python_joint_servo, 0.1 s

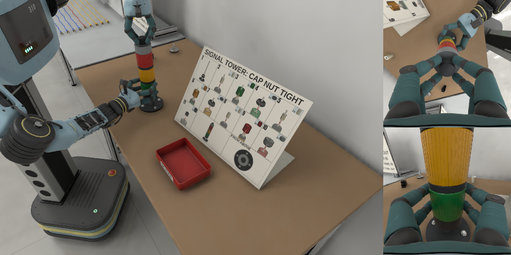R joints 59 29 -110 100 97 34 52, 436 109 96, 47 88 0, 88 -47 0, 49, tips 19 -32 130, 19 33 131, -19 33 131, -19 -32 131. L joints 110 37 -90 103 -72 98 -94, 436 111 293, 0 0 -100, -95 -32 0, 18, tips 18 17 131, 19 -17 131, -19 -17 131, -19 17 131. Torso joints 696. Base. Camera 724 -711 691, -10 71 -70, 99 14 0
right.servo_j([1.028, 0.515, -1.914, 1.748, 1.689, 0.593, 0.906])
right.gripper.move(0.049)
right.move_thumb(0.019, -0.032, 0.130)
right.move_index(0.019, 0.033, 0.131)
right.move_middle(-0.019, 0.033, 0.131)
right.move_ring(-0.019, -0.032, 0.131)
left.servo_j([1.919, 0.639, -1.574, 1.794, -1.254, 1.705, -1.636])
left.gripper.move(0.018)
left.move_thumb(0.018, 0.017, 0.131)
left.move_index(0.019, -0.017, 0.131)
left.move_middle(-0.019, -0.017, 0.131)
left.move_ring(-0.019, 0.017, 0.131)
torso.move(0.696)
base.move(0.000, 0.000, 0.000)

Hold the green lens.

right.servo_j([1.029, 0.517, -1.914, 1.751, 1.689, 0.594, 0.907])
right.gripper.move(0.034)
right.move_thumb(0.019, 0.002, 0.117)
right.move_index(0.019, -0.017, 0.105)
right.move_middle(-0.019, -0.017, 0.105)
right.move_ring(-0.019, 0.017, 0.105)
left.servo_j([1.883, 0.638, -1.531, 1.792, -1.275, 1.732, -2.276])
left.move_thumb(0.019, 0.018, 0.131)
left.move_index(0.019, -0.018, 0.131)
